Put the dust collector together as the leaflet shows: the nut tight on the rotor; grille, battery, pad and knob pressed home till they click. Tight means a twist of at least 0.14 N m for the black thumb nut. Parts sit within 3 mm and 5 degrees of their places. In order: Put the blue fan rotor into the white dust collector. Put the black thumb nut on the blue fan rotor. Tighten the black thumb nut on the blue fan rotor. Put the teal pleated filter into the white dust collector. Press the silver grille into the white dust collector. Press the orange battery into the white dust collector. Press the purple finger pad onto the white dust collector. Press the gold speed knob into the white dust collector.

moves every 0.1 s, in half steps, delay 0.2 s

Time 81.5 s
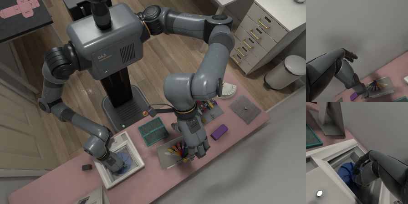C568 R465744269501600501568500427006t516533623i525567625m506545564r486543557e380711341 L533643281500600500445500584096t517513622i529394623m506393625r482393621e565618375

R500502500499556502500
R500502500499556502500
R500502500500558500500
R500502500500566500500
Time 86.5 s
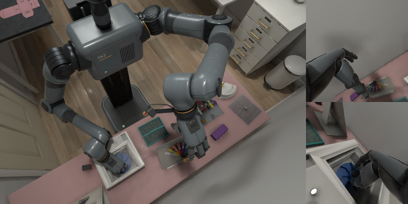C568 R466744267500600501583500444016t516524624i526569625m506544575r487540567e377708336 L533643281500600500445500584096t517513622i529394623m506393625r482393621e565618375

R500498500502454499500
R500500500502454499500
R498500501502450499500
R498500501500446500500
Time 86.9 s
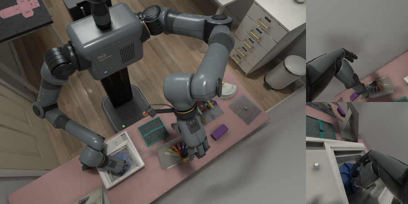C568 R466744267500600501597500476016t516524624i526569625m506544575r487540567e374702327 L533643281500600500445500584096t517513622i529394623m506393625r482393621e565618375

R499500498500446500500
R502500499502442499500
R502498499502440499500
R500498500500440500500
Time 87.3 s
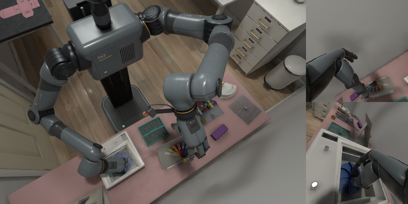C568 R465745267500600501599500516016t516524624i526569625m506544575r487540567e377697317 L533643281500600500445500584096t517513622i529394623m506393625r482393621e565618375

R500498500500438500500
R500500500500438500500
R500500500500442500500
R500500500500464500500
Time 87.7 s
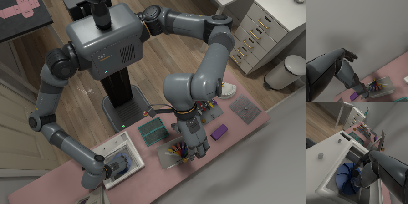C568 R466744267500600501581500559016t516524624i526569625m506544575r487540567e384694308 L533643281500600500445500584096t517513622i529394623m506393625r482393621e565618375

hold
R501500502
hold
hold
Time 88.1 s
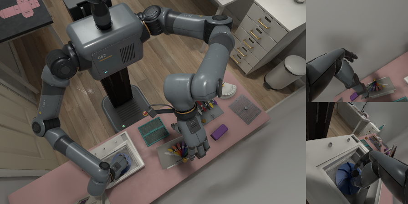C568 R466744267500600501566500575016t516524624i526569625m506544575r487540567e388693305 L533643281500600500445500584096t517513622i529394623m506393625r482393621e565618375

hold
hold
Rt501505500i500495500
hold
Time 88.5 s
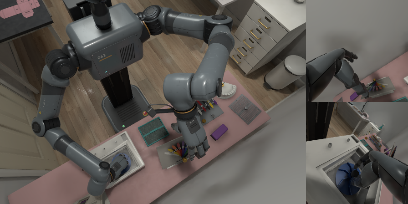C568 R466744267500600501567500575016t516524624i526569625m506544575r487540567e388693305 L533643281500600500445500584096t517513622i529394623m506393625r482393621e565618375

Ri499495500
Rt500499500i499494500
Rt500501500i500498500
Rt501505499i500495498m500500499r500500499
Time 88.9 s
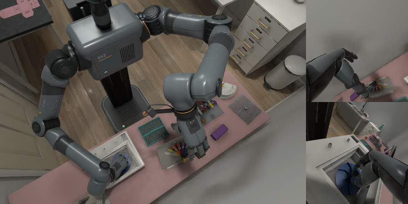C568 R466744267500600501567500575011t517527624i525564625m506544575r487540567e388693305 L533643281500600500445500584096t517513622i529394623m506393625r482393621e565618375

Rt501510498i499492497m500500497r500500497
Rt501508498i500493497
Rt501508498i500493498m500500497r500500497
Rt501508498m500500497r500500497
Rm500500497r500500497
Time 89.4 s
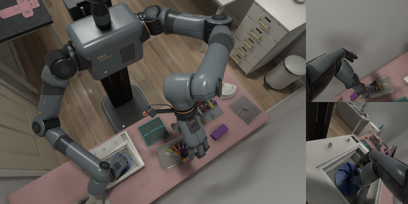C568 R466744267500600501567500575009t517528623i525563625m506544572r487540564e388693305 L533643281500600500445500584096t517513622i529394623m506393625r482393621e565618375

Rt501508498i499492498m500500497r500500497
Rm500500497r500500497
Rt501509498m500500497
Ri499491497m500500497r500501497
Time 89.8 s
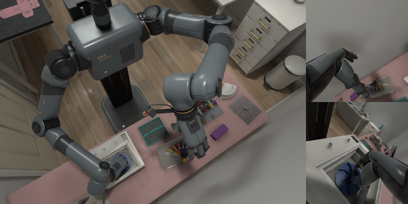C568 R466744267500600501567500575009t517528623i525563625m506544569r487540560e388693305 L533643281500600500445500584096t517513622i529394623m506393625r482393621e565618375

Rm500500497
hold
Rm500501498r500501499
Rt501510498i499491497r500502499
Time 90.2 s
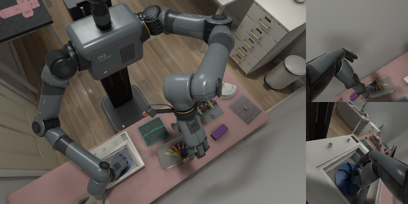C568 R466744267500600501567500575009t516528623i525563625m506544565r487541557e388693305 L533643281500600500445500584096t517513622i529394623m506393625r482393621e565618375

hold
hold
Ri499490497
Rt501511497
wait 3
R501500502500518500500
R501500502500550500500
R501500502500572500500
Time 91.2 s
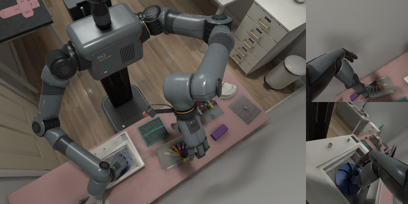C568 R466744267499600501570500571009t516528623i525563625m506545563r486543556e386693306 L533643281500600500445500584096t517513622i529394623m506393625r482393621e565618375

R500500500500578500500
R498500501500578500500
R500500500500576500500
R500500500500570500500
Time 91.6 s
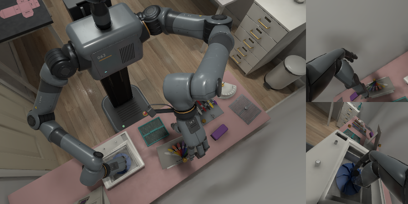C568 R465744268499600501597500523009t515529623i525563625m506545563r486543556e376696316 L533643281500600500445500584096t517513622i529394623m506393625r482393621e565618375

R500498500499560498500t504510498
R500500500499552498500
R500500500500550500500
R501500502499548502500
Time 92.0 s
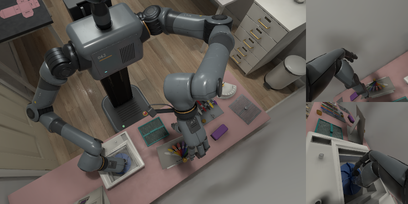C568 R466744268501600501597500476009t516529623i525563625m506545563r486543556e372700326 L533643281500600500445500584096t517513622i529394623m506393625r482393621e565618375

R501500502498548501500
R500500500500548500500
R498500501500546500500
R500500500500546500500
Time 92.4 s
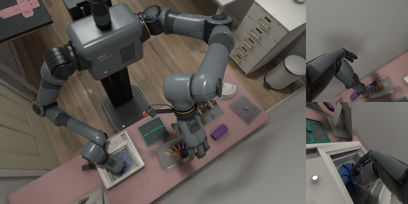C568 R466744268501600501582500443009t516529623i525563625m506545563r486543556e375706335 L533643281500600500445500584096t517513622i529394623m506393625r482393621e565618375

R500500500501546502500
R500500500499548502500
R500500500498552501500
R498500501500556500500
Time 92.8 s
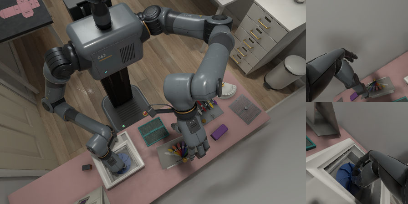C568 R466744268501600501558500418009t516529623i525563625m506545563r486543556e382713342 L533643281500600500445500584096t517513622i529394623m506393625r482393621e565618375

R500500500501556502500
R500500500501560502500
R500500500498568501500
R500500500498576501500
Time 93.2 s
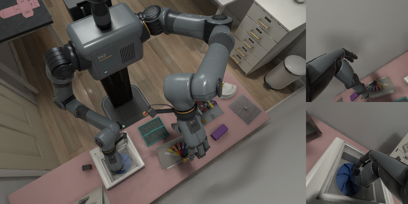C568 R466744268502600501518501402009t516529623i525563625m506545563r486543556e394718347 L533643281500600500445500584096t517513622i529394623m506393625r482393621e565618375

R500500500501578502500
R500500500501578502500
R500500500501580502500
R500500500501570502500
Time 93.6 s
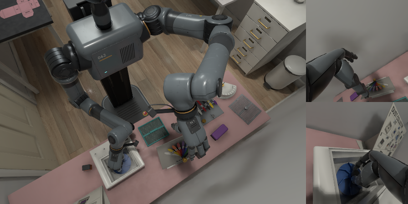C568 R466744268502600500461500408009t516529623i525563625m506545563r486543556e412721350 L533643281500600500445500584096t517513622i529394623m506393625r482393621e565618375

R501500502501538502500
R501500502500512500500
hold
hold
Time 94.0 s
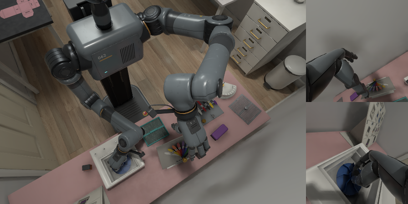C568 R467744267501600500433500426008t516529623i525563625m506545563r486543556e422721349 L533643281500600500445500584096t517513622i529394623m506393625r482393621e565618375

R500500500500500500500t501506499i499493498
Rt500501500i500498500
Rt500499500i500501500
Rt500499500i500502500
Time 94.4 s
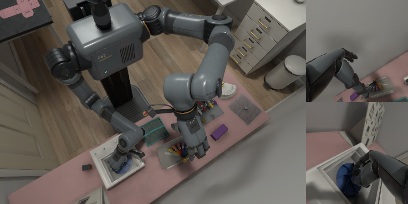C568 R467744267501600499432500426010t516528624i525564625m506545563r486543556e423721349 L533643281500600500445500584096t517513622i529394623m506393625r482393621e565618375

Rt500498500i500502500
Rt500498500i500502500
Rt500496500i500504500
hold
Rm500499505r500498504
Rt501499500m500500506r500499505
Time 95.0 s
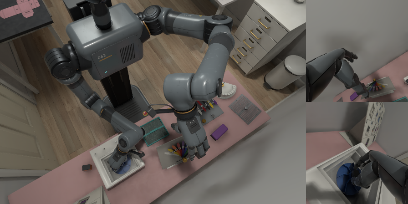C568 R467745267501600500433500426016t516524624i525569625m506545563r486543556e423721349 L533643281500600500445500584096t517513622i529394623m506393625r482393621e565618375

Rm500500506r500499505
Rm500500506r500499506
Rm500499505
Rm500499504r500499504
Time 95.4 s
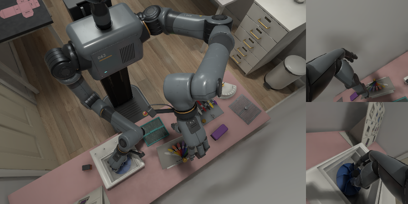C568 R467745267501600500433500426017t517524624i526569625m506545571r487541562e423721349 L533643281500600500445500584096t517513622i529394623m506393625r482393621e565618375

hold
hold
Rr500500501
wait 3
R501498502500492500500
R498500501500470500500
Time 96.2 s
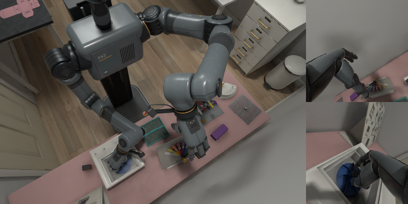C568 R467745267501600499433500426017t517524624i526570625m506544574r487540567e423721349 L533643281500600500445500584096t517513622i529394623m506393625r482393621e565618375

R498500501500448500500
R496500501500438500500
R496500501500438500500
R496500501499438498500
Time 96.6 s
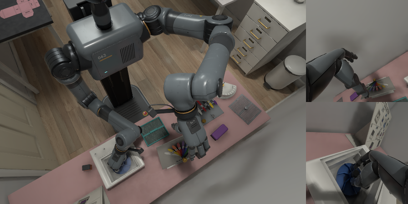C568 R467744268501600500455500411017t517524624i526570625m506544574r487540567e413721350 L533643281500600500445500584096t517513622i529394623m506393625r482393621e565618375

R500500500499438498500
R499500498500440500500
R499500498500440500500
R498500501501440498500
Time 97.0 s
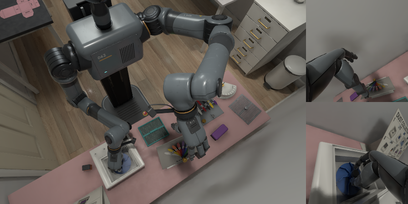C568 R466744268501600500500500400017t517524624i526570625m506544574r487540567e399720350 L533643281500600500445500584096t517513622i529394623m506393625r482393621e565618375

R498498501501444498500
R500498500499446498500
R499500498500448500500
R499500498500452500500
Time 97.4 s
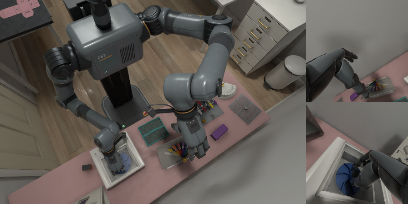C568 R466744268501600501542500409017t517524624i526570625m506544574r487540567e388716346 L533643281500600500445500584096t517513622i529394623m506393625r482393621e565618375

R499500498501454498500
R498500501501454498500
R498498501500456500500
R499498498500456500500
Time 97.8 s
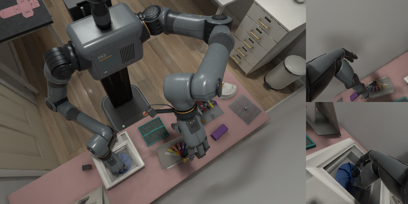C568 R466745268501600501572500431017t517524624i526570625m506544574r487540567e380711340 L533643281500600500445500584096t517513622i529394623m506393625r482393621e565618375

R499500498502456499500
R500500500502456499500
R500500500500456500500
R499500498500454500500
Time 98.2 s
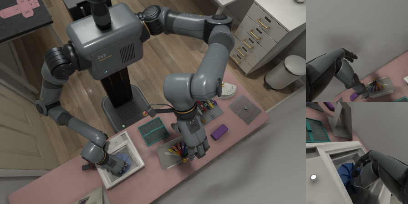C568 R466744267500600501591500459017t517524624i526570625m506544574r487540567e375705331 L533643281500600500445500584096t517513622i529394623m506393625r482393621e565618375

R500500500500450500500
R500498500502446499500
R500498500502444499500
R500500500500442500500
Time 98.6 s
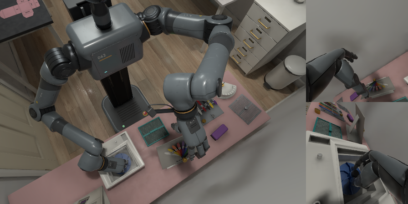C568 R466745267500600501600500494017t517524624i526570625m506544574r487540567e374699322 L533643281500600500445500584096t517513622i529394623m506393625r482393621e565618375

R500500500500440500500
R500500500500440500500
R500498500500438500500
R500500500500438500500
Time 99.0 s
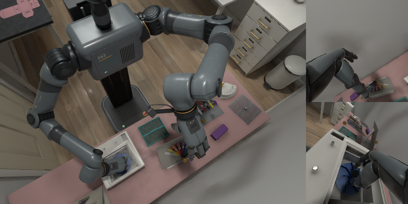C568 R466744267500600501593500537017t517524624i526570625m506544574r487540567e380695312 L533643281500600500445500584096t517513622i529394623m506393625r482393621e565618375

R501500502502444499500
R501500502502466501500
R500498500501488502500
hold
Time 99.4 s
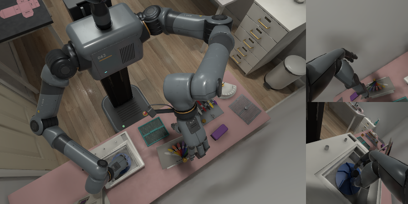C568 R466744267500600501569499572017t517524624i526570625m506544574r487540567e387692305 L533643281500600500445500584096t517513622i529394623m506393625r482393621e565618375

hold
hold
R502500499
hold
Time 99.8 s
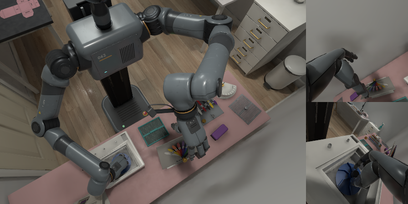C568 R466744267499600501567500574017t517524624i526570625m506544574r487540567e387692305 L533643281500600500445500584096t517513622i529394623m506393625r482393621e565618375

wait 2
Rt500505500i499494500
hold
Rt500505500i499494500
Rt500499500i499493500
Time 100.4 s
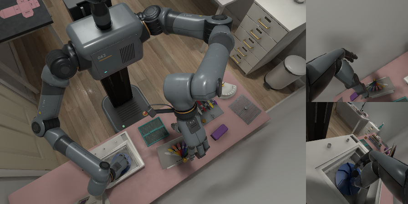C568 R466744267499600501567500574013t517526624i525567625m506544574r487540567e388692305 L533643281500600500445500584096t517513622i529394623m506393625r482393621e565618375

Rt500502499i500496499
Rt500506498i499493497m500500499r500500498
Rt501509498i500492497m500500497r500500497
Rt501505499i500495498
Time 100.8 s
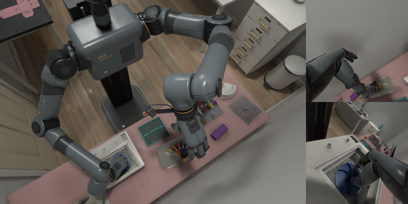C568 R466744267499600501567500574010t517526623i525563625m506544574r487540566e388692305 L533643281500600500445500584096t517513622i529394623m506393625r482393621e565618375

Rm500500497r500500497
Rm500500497r500500497
Rm500500497
hold
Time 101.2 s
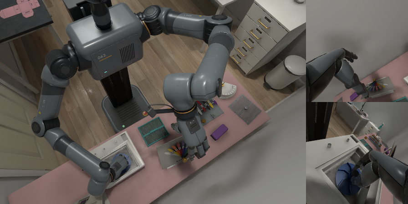C568 R466744267499600501567500574010t517527623i525563625m506544570r487540562e388692305 L533643281500600500445500584096t517513622i529394623m506393625r482393621e565618375

Rm500500498r500501499
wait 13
R500500500500518500500
R500500500500548500500
R501500502500572500500
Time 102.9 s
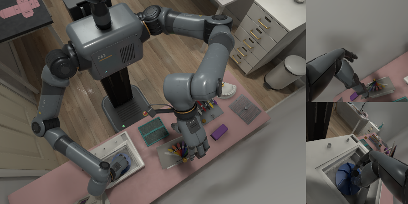C568 R466744267499600501569500573010t517527623i525563625m506544568r487541561e387693306 L533643281500600500445500584096t517513622i529394623m506393625r482393621e565618375

R500500500499578498500
R498500501499576498500t501506499r500500499
R498500501500574500500t501507499i499494499m500501499
R500500500500570500500t501508499i499492498m500501498r500501498
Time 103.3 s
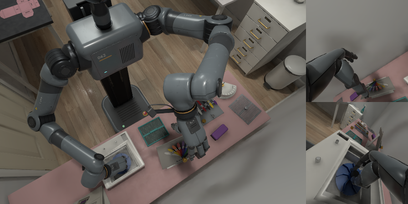C568 R466744267500600502596500529010t516527623i525563625m506544567r487541561e376696316 L533643281500600500445500584096t517513622i529394623m506393625r482393621e565618375

R501500502500560500500t502509498i499490497m500500497r500501498
R500500500500552500500t502510498i499489497m500500497r500501498
R500500500500550500500r500501498
R500500500498550501500
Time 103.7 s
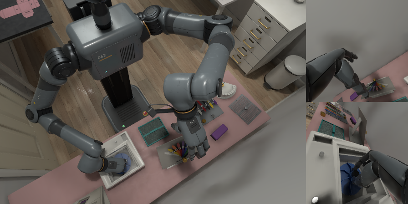C568 R466744268500600502598500481009t516528623i525562625m506544565r487542558e372700325 L533643281500600500445500584096t517513622i529394623m506393625r482393621e565618375

R500500500498548501500i499490496
R500500500500546500500
R498502501500546500500
R498500501499546502500
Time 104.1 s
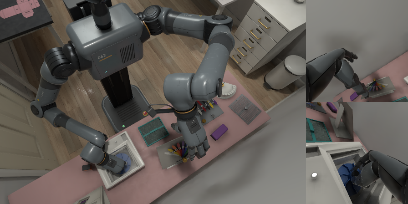C568 R466744268501600501585500447009t516528624i525562625m506544564r486543557e374706334 L533643281500600500445500584096t517513622i529394623m506393625r482393621e565618375

R500500500499546502500t502508498i499491497
R500500500500548500500t502503499i499495499
R500500500500552500500m500500502r500499501
R500500500500556500500r500499502
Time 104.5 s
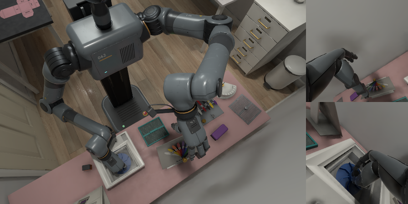C568 R466744268501600501561500421009t516528623i525562625m506544564r486543557e381712341 L533643281500600500445500584096t517513622i529394623m506393625r482393621e565618375

R500500500498556501500t502505499i499493498m500500503
R501502502499558502500t502506499m500500501
R501500502501568502500t502507498i499492497m500500499r500500499
R500500500501576502500t502508498i499491497
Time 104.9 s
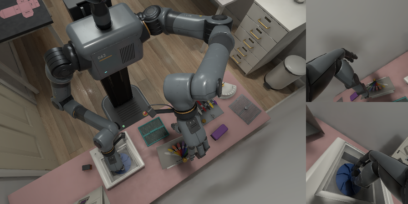C568 R466744268502600500524500403010t517527623i525563625m506544566r487542559e393718347 L533643281500600500445500584096t517513622i529394623m506393625r482393621e565618375

R500502500501578502500t502509498i499489497m500500498
R500500500500578500500i499489497r500501499
R498500501500580500500
R501500502501572502500
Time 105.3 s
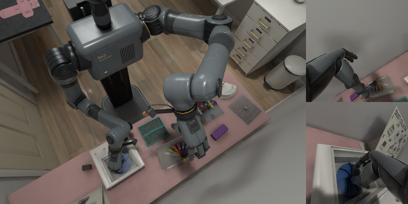C568 R466745267502600500468500405009t517528623i525563625m506544564r487542558e411721349 L533643281500600500445500584096t517513622i529394623m506393625r482393621e565618375

R501500502501542502500
R501500502501514502500
hold
hold
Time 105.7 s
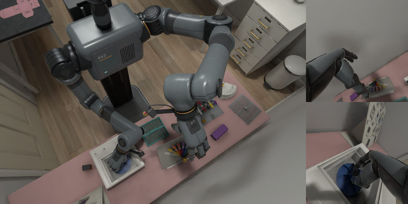C568 R467745267501600499433500426009t517529623i525563625m506544564r486543557e422721348 L533643281500600500445500584096t517513622i529394623m506393625r482393621e565618375

R501498502500500500500t501506499i499492498
Rt500502500i500498500
Rt500499500i500501500
R498500501t500498500
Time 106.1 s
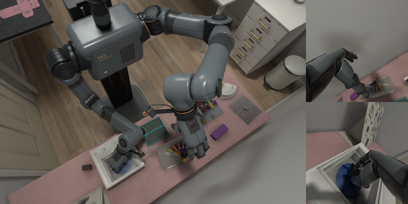C568 R467744267501600499432500427009t517529623i525563625m506544564r486543557e422721348 L533643281500600500445500584096t517513622i529394623m506393625r482393621e565618375

Rt500498500i500501500
Rt500497500i500502500
R500500500t500496500i500504500
Rt500498500i500503499
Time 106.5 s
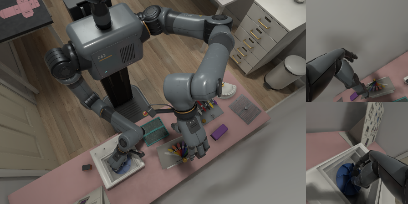C568 R466744267501600499432500427012t517527623i525565626m506544564r486543557e422721348 L533643281500600500445500584096t517513622i529394623m506393625r482393621e565618375

Ri500503499m500500503r500499502
Rm500500506r500498506
Ri500501500m500500506r500497507
Rm500500506r500498506
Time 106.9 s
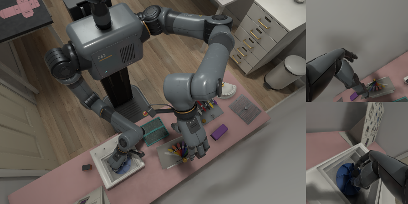C568 R467744268501600499432500427016t517524623i526569625m506544566r487543558e422721348 L533643281500600500445500584096t517513622i529394623m506393625r482393621e565618375

Rt500499500m500500505r500499504
hold
Rm500500502r500500502
hold
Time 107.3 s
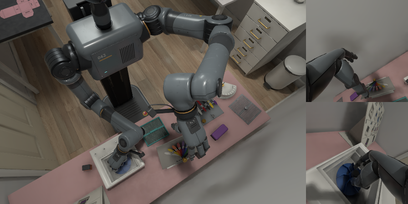C568 R467744267501600499432500426017t517524623i526570625m506544573r487540565e422721348 L533643281500600500445500584096t517513622i529394623m506393625r482393621e565618375

hold
Rm500500501
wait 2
R500500500500494500500
R500500500500472500500
R498500501500450500500
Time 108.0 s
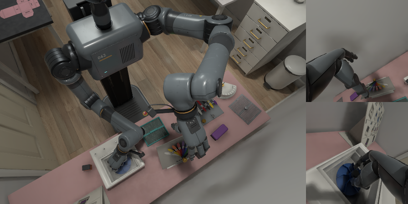C568 R467744267501600499433500425017t516523623i526570625m506544575r487540567e422721348 L533643281500600500445500584096t517513622i529394623m506393625r482393621e565618375

R497500503500440500500
R498500501499438498500
R500500500499438498500
R500500500500438500500
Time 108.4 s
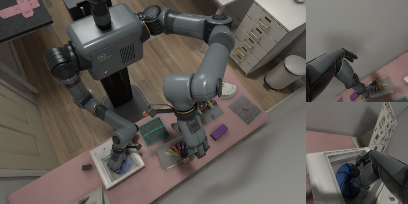C568 R466744268501600499469500405017t516523623i526570625m506544575r487540567e409721350 L533643281500600500445500584096t517513622i529394623m506393625r482393621e565618375

R498500501500438500500
R498500501499438498500
R498500501501440498500
R498498499502444499500
